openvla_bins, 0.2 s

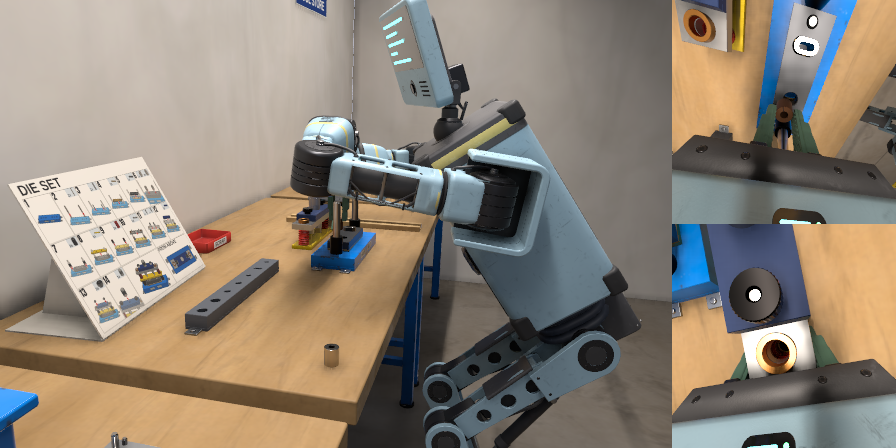R -39 5 1723, -14 96 -25, -97 -7 24, 56. L 6 -21 1418, -2 97 23, 97 8 -25, 23. Base. Camera 420, 2 -97 -23

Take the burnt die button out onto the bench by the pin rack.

128 128 128 128 128 128 107 97 125 121 128 128 128 32 128 128 128
